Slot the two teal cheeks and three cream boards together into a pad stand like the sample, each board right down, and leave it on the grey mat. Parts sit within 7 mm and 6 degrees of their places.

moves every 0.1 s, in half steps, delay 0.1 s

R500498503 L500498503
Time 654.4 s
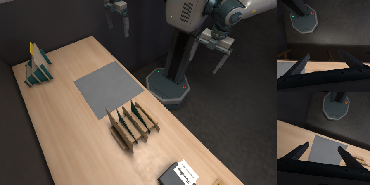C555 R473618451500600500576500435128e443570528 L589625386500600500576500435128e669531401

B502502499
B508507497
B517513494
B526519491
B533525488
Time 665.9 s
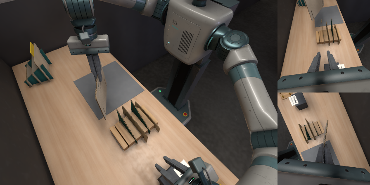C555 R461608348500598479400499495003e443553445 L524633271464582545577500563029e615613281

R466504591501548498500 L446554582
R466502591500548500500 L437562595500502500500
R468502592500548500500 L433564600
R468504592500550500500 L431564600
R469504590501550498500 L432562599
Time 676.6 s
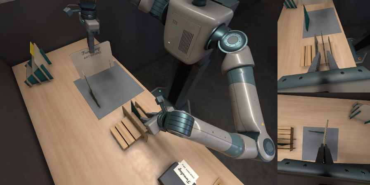C555 R441617401483598489446500584003e438553493 L514658323464582545578500562028e617633287

L482582526
L474578533
L477568533
L482552526
L489534519
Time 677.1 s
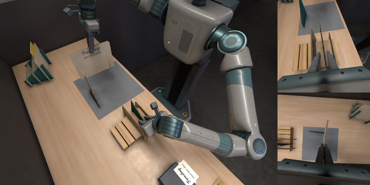C555 R441617401483598489446500584003e438553493 L509673328465582545578499562028e615641290

L492520512
hold
hold
hold
hold
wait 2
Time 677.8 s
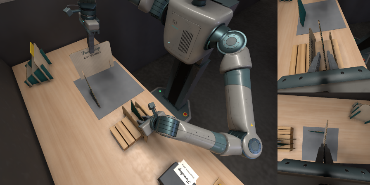C555 R441617401483598489446500584003e438553493 L508675330465582545578500562028e614642291

L501498503
hold
hold
L502498501499500502472
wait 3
L500488500
L499470502
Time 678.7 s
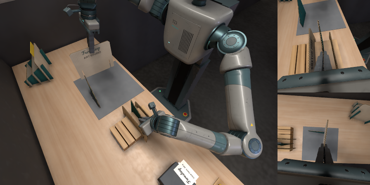C555 R441617401483598489446500584003e438553493 L508675330465582545578500562003e614642291

L497438508
L495406514
L489396529
L479410551
L467438579
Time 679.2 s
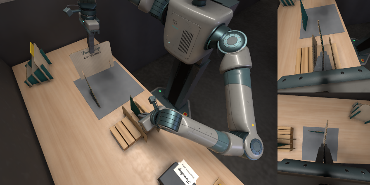C555 R441617401483598489446500584003e438553493 L507663332464582544578501563003e610638289

L453466606
R502492501 L443486624
R501482503 L441498632
R503470499 L439510630
R506462495499502502500 L436522628502504501500
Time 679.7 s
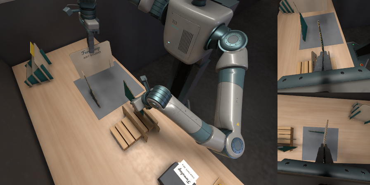C555 R441616401483598489446500584003e438552493 L496656354465582544578500562003e586639293

R512460486 L433540621502506501500
R515464479 L431558613500510500500
R515474479 L433574604499512502500
L433580600499514502500
R506492495 L437574595501512503500
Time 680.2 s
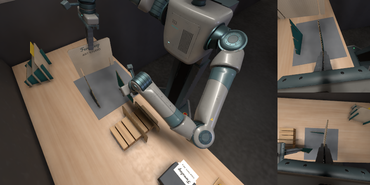C555 R442610399482598489446500584003e439549490 L483665375467582546581500558003e570646302

L440556590
L449534577501504503500
L461518560
L476510542
L487504525500500500500
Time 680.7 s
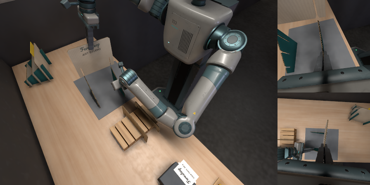C555 R443609398482598488446500584003e439549489 L471676392469582548584500554003e557652315

L495500514
hold
hold
hold
hold
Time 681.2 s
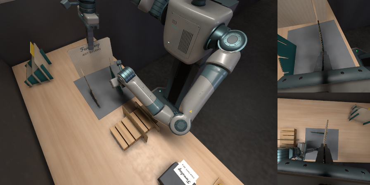C555 R443609398482598488446500584003e439549489 L469677395469582548584500554003e554653318

hold
hold
L504498498
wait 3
R504512498 L503502499
R504526498 L503508499
R506540499
R506546499
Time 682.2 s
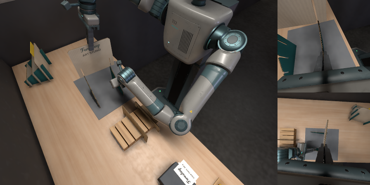C555 R443612398482598489446500584003e439550489 L469677395469582548584500554003e555654318

R504548501 L503500499
R504552501e491520496
R506560502
R507564500
R506562502
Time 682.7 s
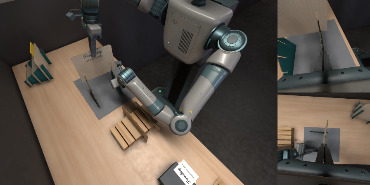C555 R443621398482598488446500584003e437554489 L469678395469582548584500554003e555654318

R504550501
R502532501
hold
hold
hold
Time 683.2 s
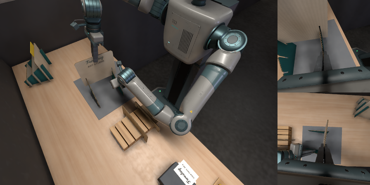C555 R443630398482598488447500584003e435558488 L469678395469582548584500554003e555654318

hold
hold
L503500499500502500525
hold
hold
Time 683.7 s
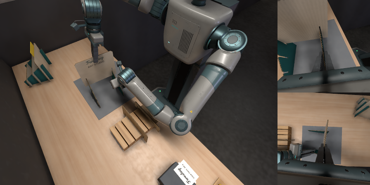C555 R443631398482598488446500584003e435558488 L469678395470582548585500553026e555654318

L503496499500500500500
R506500499 L506488495e500488490
R504508498 L512476486
R504516498 L519456472
R504524498 L527432458
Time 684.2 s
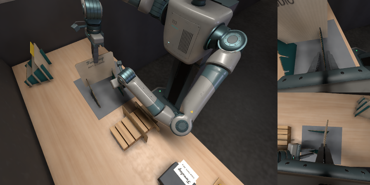C555 R443633398482598488446500584003e435559488 L470675393470582548585500553028e555651315

R504530501 L536416445
R504538501 L547412435
R503544499 L549424439
R501548498e492522490 L544442450
R503556499e492524487 L530462467
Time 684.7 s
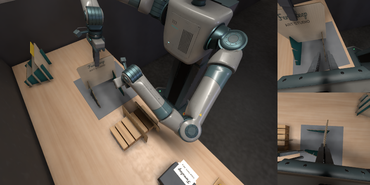C555 R443639397482598489446500584003e434562487 L479660382469582548585500553028e561643306

R503570502 L517478483
R505582506
R501560503 L501496498
R502532501
R504516501
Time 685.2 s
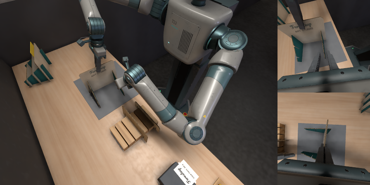C555 R443650398482598489446500584003e432567486 L480657380470582548585500553028e562642304

hold
hold
hold
hold
hold
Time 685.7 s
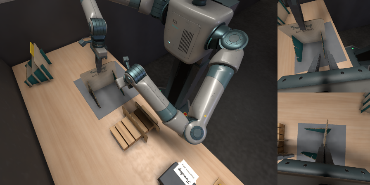C555 R444651398481597488446500584003e432568486 L481657380470582548585500553028e562642304

hold
L500500500
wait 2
R500508500501500498525 L511496484498500499500
R500506500 L527492465497498498500
R498488499 L553486434495498497500
R501454498 L574482410492496494500
R504422501500498500500 L590478395490496493500
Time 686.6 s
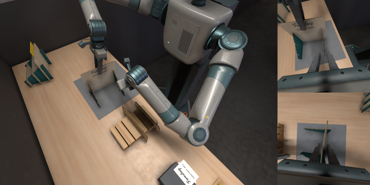C555 R442651397481598489446500584028e432567486 L485657373470583546584500554028e569639299

R509406497500496500500e514452505 L596478386490496493500
R517418483501486498500 L595480384490496493500
R528442463501474498500 L595482384488496492500
R540470445502462497500 L594482385488496492500
R548490434502454497500 L593482387488496492500
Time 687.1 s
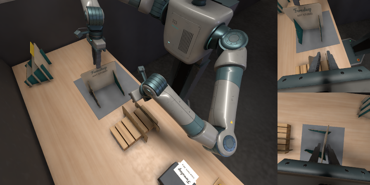C555 R445637395483598487441500581028e434561485 L502653353472587540583500556028e587633290

R555500428504450498500 L594478390488496492500
R556502427503450499500 L595478391488496492500
R556502427501448498500e505502423 L594478390488496492500
R555504428501448498500 L593480387490496490500
R553504430501448498500 L594480385490496490500
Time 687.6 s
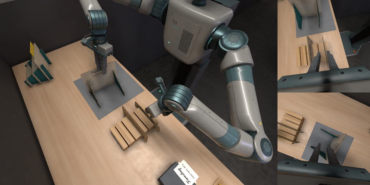C555 R455636381489598485418499557028e435560471 L521649330476591533581500559028e610625284

R553506430501448498500 L597478387490496490500
R555508428501448498500 L597478387488496492500
R557510428504448498500 L596478389488496492500
R559508429503448499500 L591480390488496492500
R558508431503448499500 L585482396490498493500
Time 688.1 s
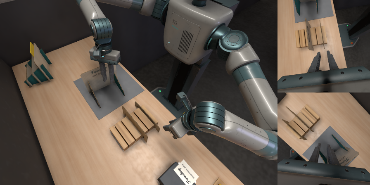C555 R466638366496599484403499523028e437562456 L540645307480595526579500561028e631616284

R555508431503448499500e523514418 L568486416493498493500
R554506433503448499500 L550488442495498494500
R554506433503448499500 L529492469
R554506433503448499500
R555504431502448501500
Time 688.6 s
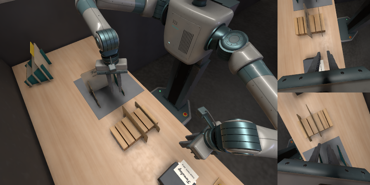C555 R478640351502599487401500483028e443566435 L554643291484596521578499562028e643610286

R555504431502448501500 L502498501
R556506429502448501500
R556514427502448501500
R560532425502454501500
R560556425502462501500
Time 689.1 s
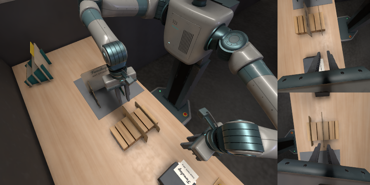C555 R488641337505599490412500452028e450569421 L554643290484597521578499563028e643610286

R552578436499474502500
R539592451
R525596471
R513594485e515556471
R507580493e509544484
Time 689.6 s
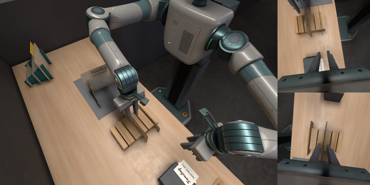C555 R498658324506600492422500437028e459582407 L554643290484597521578499563028e643610286

R504560498
R503538499
hold
R501506503
hold
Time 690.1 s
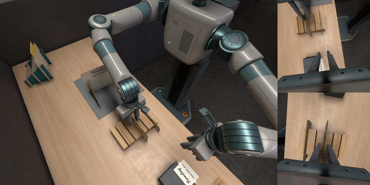C555 R499668323506599492422499437028e460586405 L554643290484597521578499563028e643610286

hold
hold
hold
R499498504
R498498506 L501496506
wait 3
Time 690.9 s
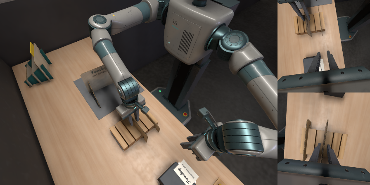C555 R499669324506599492422499437028e459586406 L554643291484597521578499563028e643610286

hold
R499496504500500500472
L499498504
hold
R499498502
R499492502
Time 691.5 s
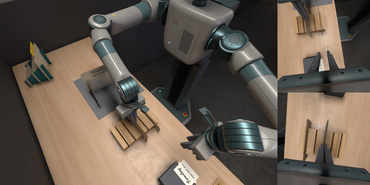C555 R499668324506599492422500437003e459586406 L554643291484597521578499563028e643610286

R499474504
R498448506
R497420508
R495402511500502500500
R491398516500508500500
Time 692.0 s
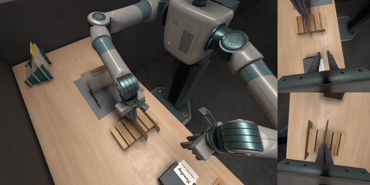C555 R498662324506599492422500437003e459583407 L554643291484597521578499563028e643610286

R485412526500516500500
R477440537500528500500
R465466547500540500500
R462482554500546500500
R458488556500548500500
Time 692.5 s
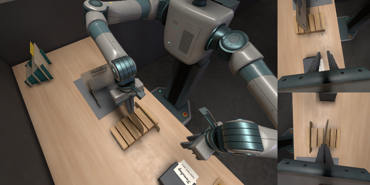C555 R495647329505599491414499448003e455573413 L554643291484597521578499563028e643610286

R458492556501550498500
R459492559501550498500
R459492559500550500500
R459494559500550500500
R459494559502548501500
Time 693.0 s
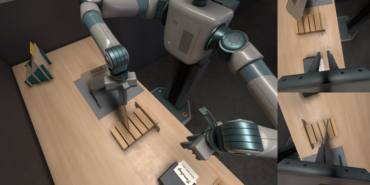C555 R485645341501599489401500484003e447568426 L554643291484597521578499563028e643610286

R459494559500548500500e479478551
R459492559500550500500
R459492559500550500500 L498498506497500501500
R458492561501550498500 L490502518
R459490559501550498500 L478508536495500497500
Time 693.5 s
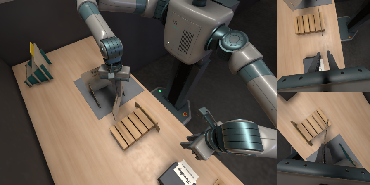C555 R477644352498599489402500519003e443564437 L554643291484597520578500563028e642610286

R458492561503550499500 L455516561492500494500e436516487
R456492560502550501500 L436520582488500492500e410510482
R456492560502548501500 L424524599487500491500e393494479
R456492560500548500500 L422526606487500491500e382486481
R458492561500550500500 L422526609487500491500e374484486
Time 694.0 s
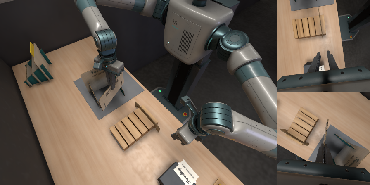C555 R468643363494599492414500551003e439561449 L543647304489598514578500563028e626611282

R458492561500550500500 L422528609488500492500e364486493
R458492561500550500500 L423528607488500492500e356484500
R458496564502546501500 L422528602487500491500e344498511
R455500571502542501500 L422530602487500491500e343512520
R457504572500534500500 L431536593488500492500e352524531
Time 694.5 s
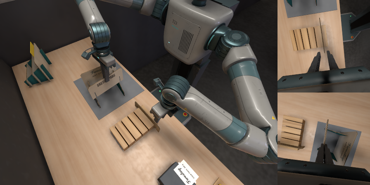C555 R459642375492599494436500577003e437559460 L527653325496600505578500563028e597609282

R466506559500522500500 L446544574492500494500e386554535
R476504542 L464550553e418600545
R486502527 L478552536497500498500e446610543
R493500514502502501500 L491550520e476574527
R496500509 L498540510e492528512
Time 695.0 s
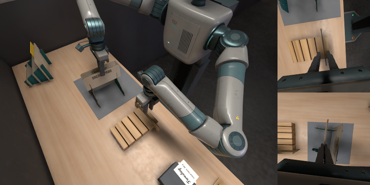C555 R452643385491599495447500585003e435560469 L517662337500600500578500563028e580624289

Le503504499
L502510501
L502502501
hold
hold
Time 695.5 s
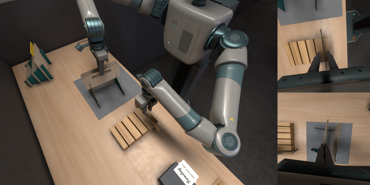C555 R452643386491599496447499585003e435560469 L516667338500600500578500563028e580624289

hold
hold
R504498501 L503498499
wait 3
R502500501498500499500
hold
hold
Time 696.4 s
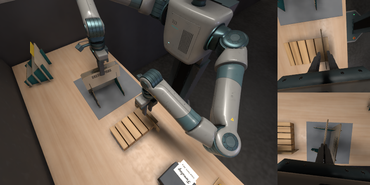C555 R452643386491599495447499585003e435560469 L516667338500600500578500563028e581624289

R502510501 L503510502e505492496
R503520502 L504524501e510486492
R502536501 L506542499e516496494
R500546500 L506552499
R500552500 L504550501
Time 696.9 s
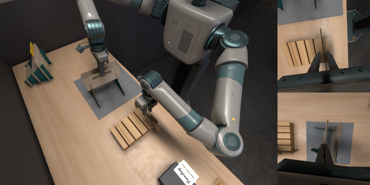C555 R452646386491600495447500585003e435561469 L517670338500600500578500563028e582623288

R501552503 L503542502
R502548504
R502544504 L502512501
R503544502
R503546499 L502500501
